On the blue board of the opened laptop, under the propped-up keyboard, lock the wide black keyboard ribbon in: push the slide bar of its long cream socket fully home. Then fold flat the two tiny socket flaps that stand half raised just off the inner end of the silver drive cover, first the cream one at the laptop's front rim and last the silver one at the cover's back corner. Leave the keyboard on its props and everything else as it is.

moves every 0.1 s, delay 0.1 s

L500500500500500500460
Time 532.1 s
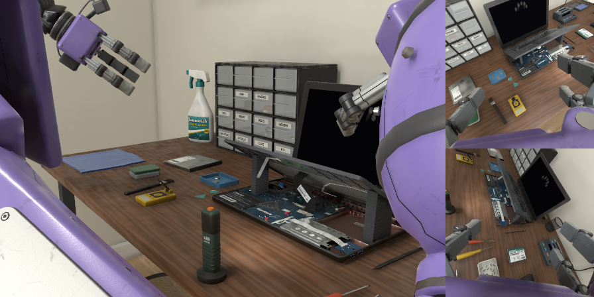C513 R550516372508552585593466512128e512545272 L453516477578561516525494403128e340532477

L501499500497501502460
L504498499494502506460
L507498497489503510460
L509498494483503513460
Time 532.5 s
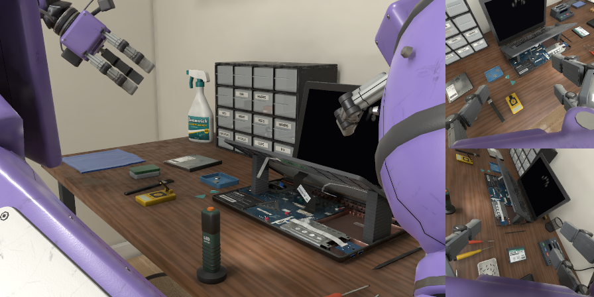C513 R550516372508552585593465512128e512545272 L454516477574566510523489403106e342528479

L510498490478503515460
L510499486474502515460
L512502484472500513460
L514507483470498510460
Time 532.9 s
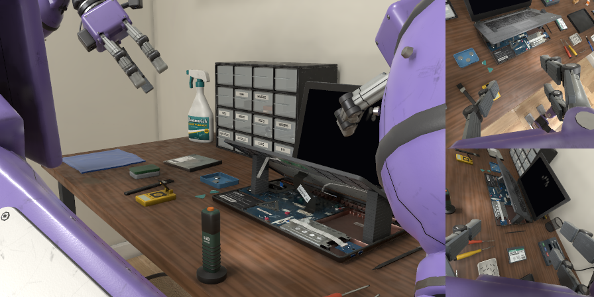C513 R550516372508552585593466512128e512545272 L459515472558579481525461412078e347507484

L516513484469495506460
L518518486469493502460
L520522488469491499460
L522526489470488497460e500522503
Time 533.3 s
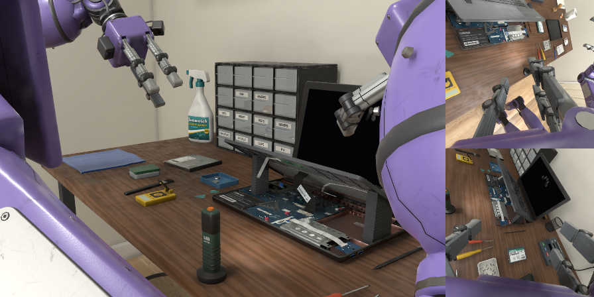C513 R550516372508552585593466512128e512545272 L466521465555567450535427441036e351496484

L524529490471485495473
L525531491473483494500
L526532491474482493500
L527532491476480493500
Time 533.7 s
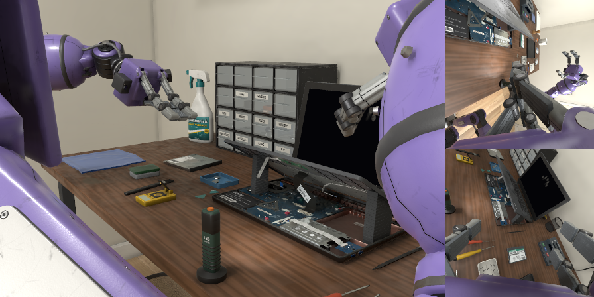C513 R550516372508552585593466512128e512545272 L477534461571539442538409486000e350510485

L526531490479479494500
L525527489481479496500
L523524489484480498500
L521520489487481499500
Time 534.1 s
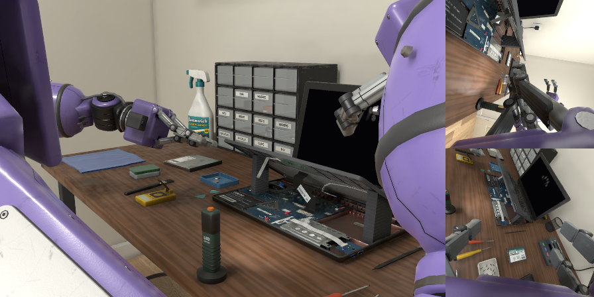C513 R550516372508552585593466512128e512545272 L489547458589517458530408526000e349530482

L519517488489483501500
L518514487491485502500
L518512486493486503500
L517511486494487505500
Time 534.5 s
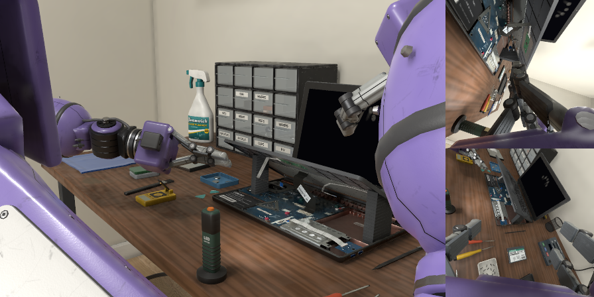C513 R550516372508553585593466512128e512545272 L498555453597514479522414547000e356531485

L517510486495488507500
L518510484495488510500
L518509482497489513500
L518508481499491515500
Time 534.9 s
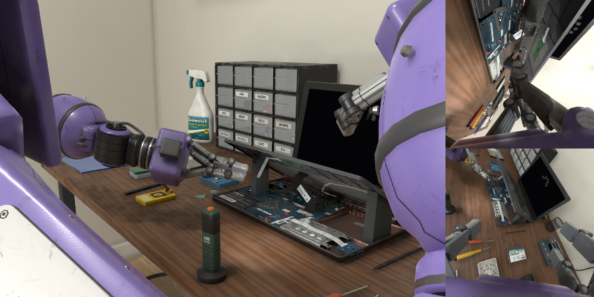C513 R550516372508553585593466512128e512545272 L506560447597524497521421558000e372526490

L518507481501492517500
L517506483503493519500
L515505486505493520500
L514505489506493520500
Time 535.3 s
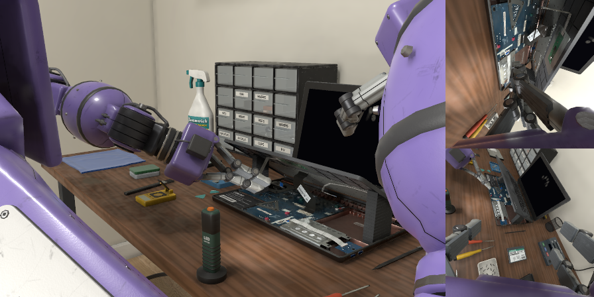C513 R550516372508553585593466512128e512545272 L514562440587548509534427559000e395524491

L511504492506493519500
L508504495506494516500
L505503498505495512500
L503502499504495509500e526492491
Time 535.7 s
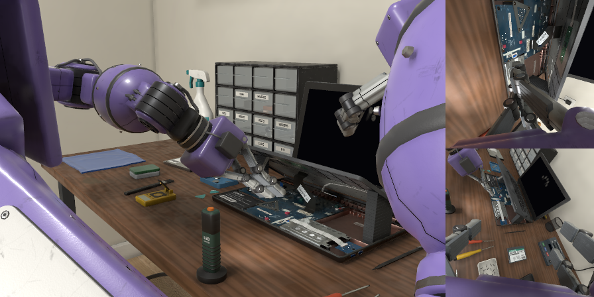C513 R550516372508553585593466512128e512545272 L518565437570567522547432556000e418520488

L502501500503497506500
hold
L500500500
hold
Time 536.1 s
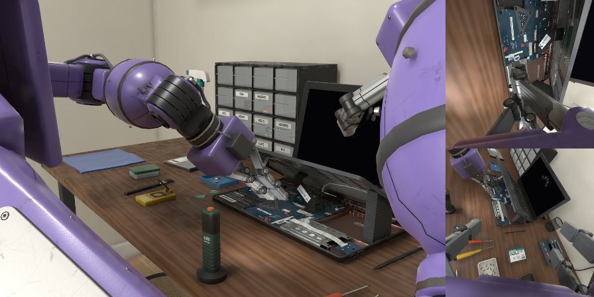C513 R550516372508552585593466512128e512545272 L519565437564571527550434556000e425517485

hold
hold
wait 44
L507507503502499497500
L515515507505498494500
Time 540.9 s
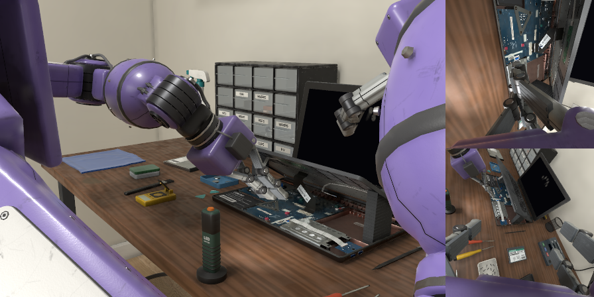C513 R550516372508552585593466512128e512545272 L519565437565571527550434556000e425517485

L522519511506497492500
L526517514507497491500
L528514517508497491500
L529511518508498491500e509514492
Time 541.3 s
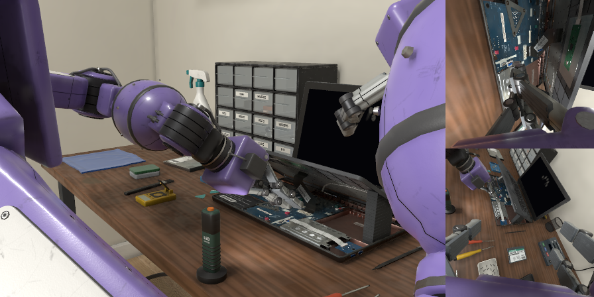C513 R550516372508552585593466512128e512545272 L528572442570561536540424551000e428525482

L527509518506498492500e508509494
L524508516504499494500
L518506513
L513504509
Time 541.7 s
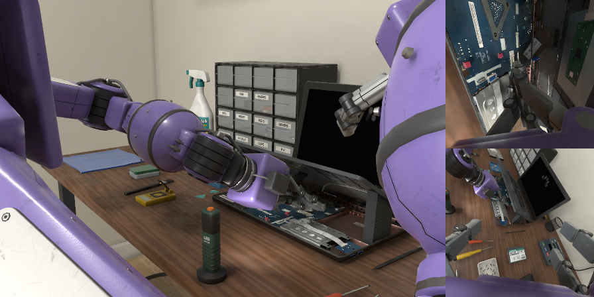C513 R550516372508552585593466512128e512545272 L539576450575550543530416545000e432530479

L507502505
hold
hold
hold
hold
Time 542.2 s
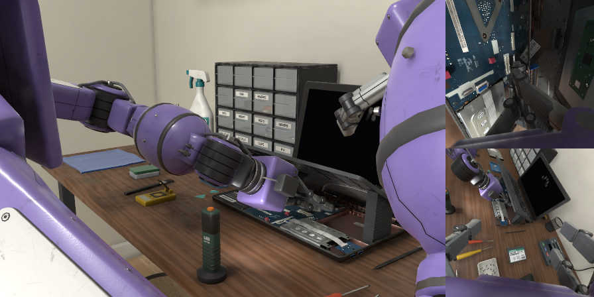C513 R550516372508552585593466512128e512545272 L543577452576549543530415544000e433531479

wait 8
L500502500
L501504499
L500504499
L500503500
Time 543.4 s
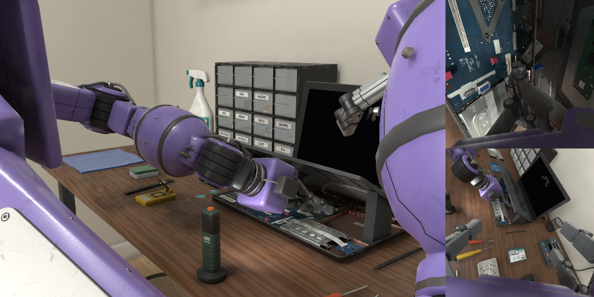C513 R550516372508552585593466512128e512545272 L543578452576549543530415544000e433531479

L500503500
hold
L499502499
hold
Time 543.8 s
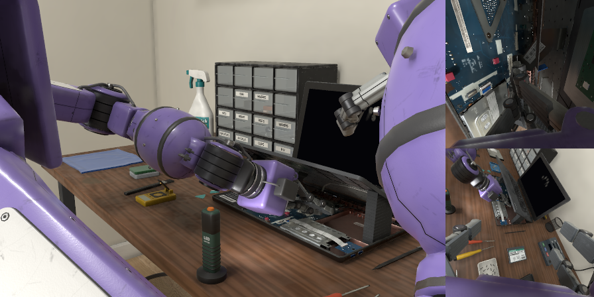C513 R550516372508552585593466512128e512545272 L543579452576549543529415544000e433532478

L498502498
L498501498
L498501498
hold
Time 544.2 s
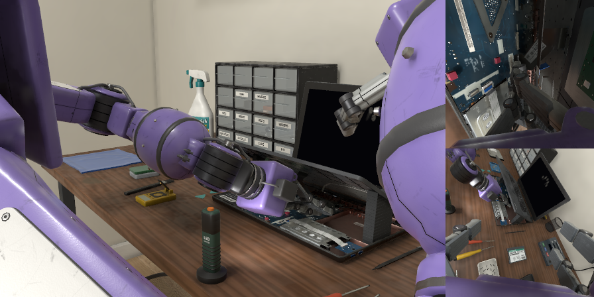C513 R550516372508552585593466512128e512545272 L543579452576549543529415544000e433532478

hold
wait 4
L499498500
L499494499499499501500
L493489494495500503500
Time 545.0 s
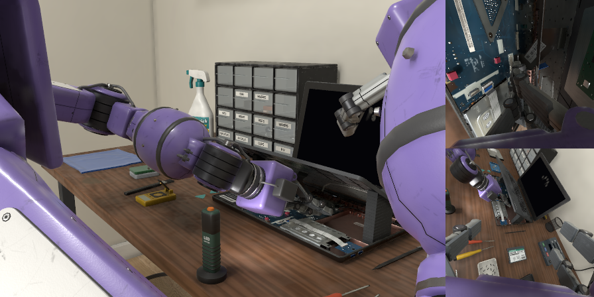C513 R550516372508552585593466512128e512545272 L542579452576549543530415544000e432532478

L487486489491502506500e494482508
L483490486490504508500e492480509
L481495484490504508500
L481499484489504508500
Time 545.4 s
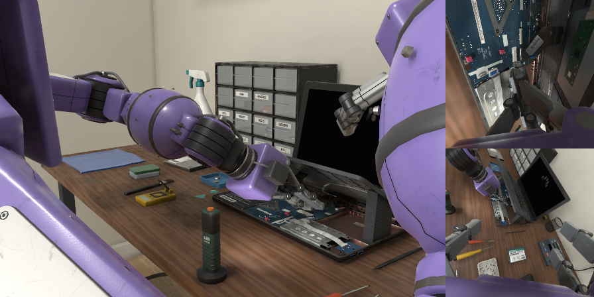C513 R550516372508552585593466512128e512545272 L536574446572560533539424553000e430526481

L483501486489503508500
L486503489491503507500
L491504491494502505500
L495503496497501503500
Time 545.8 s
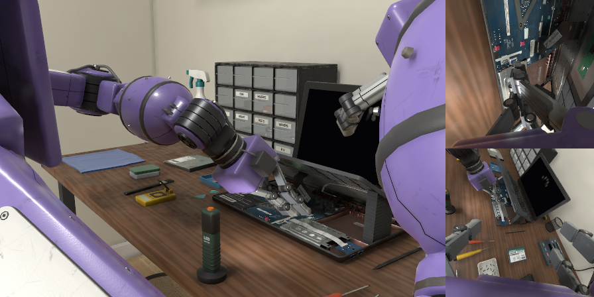C513 R550516372508552585593466512128e512545272 L529575440566572520549438561000e426523484

hold
hold
hold
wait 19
L500502501
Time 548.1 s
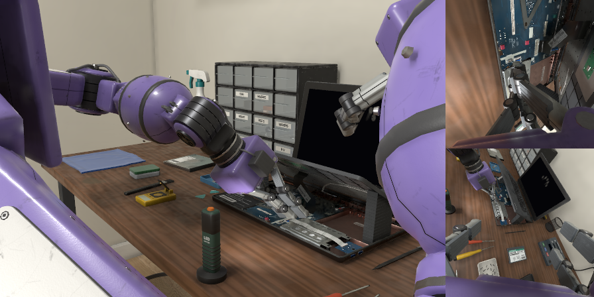C513 R550516372508552585593466512128e512545272 L529575440566573519550439561000e426522484

L500504502
L499505502
L498504502
L498503502
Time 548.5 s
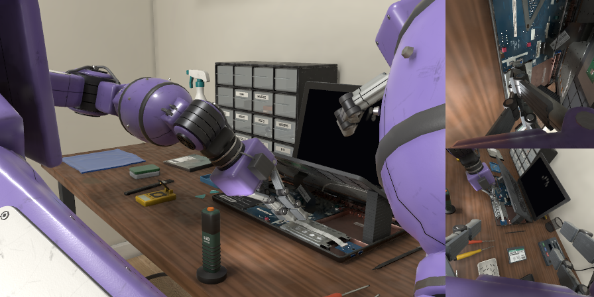C513 R550516372508552585593466512128e512545272 L528577440566573519550439561000e425523484

L499502502
L499503501
L500503501
hold
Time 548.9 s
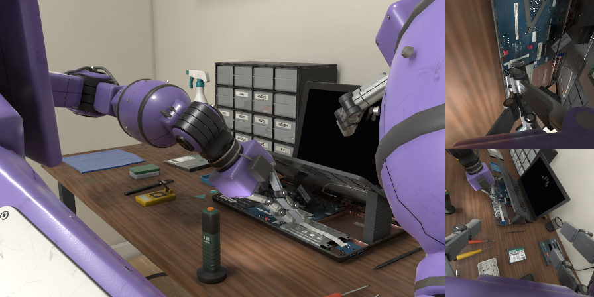C513 R550516372508552585593466512128e512545272 L528578441566573519550439561000e424523485

hold
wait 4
L500499501
L503495501501500499500
L514490501504498496500
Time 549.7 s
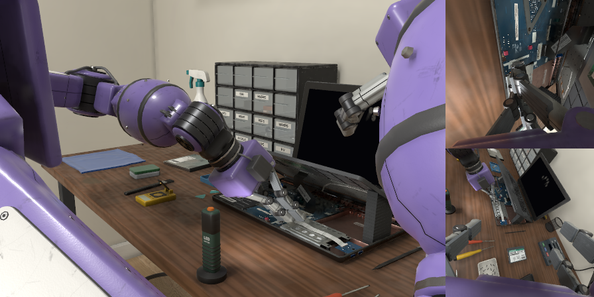C513 R550516372508552585593466512128e512545272 L528577441566573519550439561000e424523485

L525490502508496493500e521502490
L531495503510496492500
L532502504511496492500
L525505504509497493500
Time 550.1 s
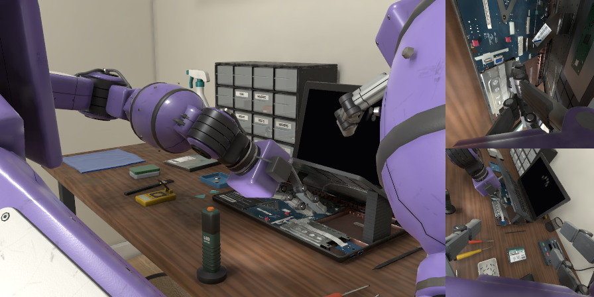C513 R550516372508552585593466512128e512545272 L539575443571563531541427555000e432525481

L517507502506498495500
L508505501503499497500
R500500500 L502502500
hold
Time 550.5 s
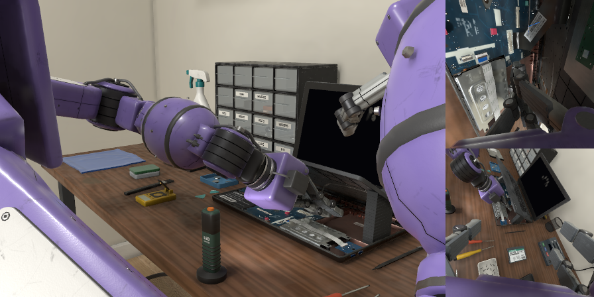C513 R550516372508552585593466512128e512545272 L545577444574556538535421550000e438529476

hold
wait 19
L500502501
L499504502
L498504502
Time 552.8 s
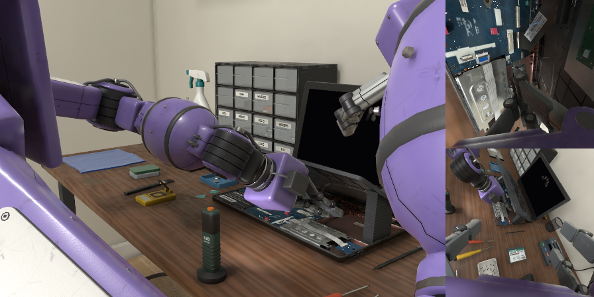C513 R550516372508552585593466512128e512545272 L545577444574556538534421550000e437530476

L498503502
L499503501
L499503501
L499503501
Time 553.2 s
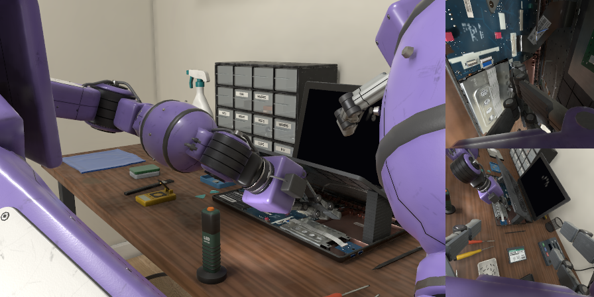C513 R550516372508552585593466512128e512545272 L545578444574556538534421550000e437530476

L500503501
L500503501
L500503501500500500500
hold
hold
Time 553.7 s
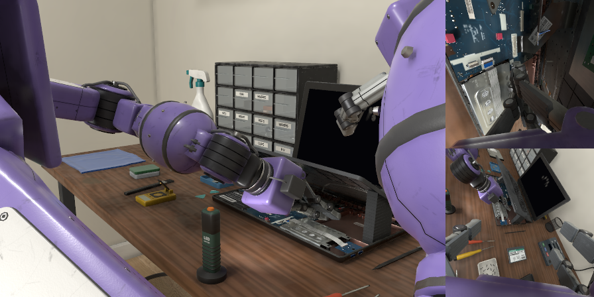C513 R550516372508552585593465512128e512545272 L545579445574555538534420550000e436531476

hold
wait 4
L500499500
L501496499
L501493496
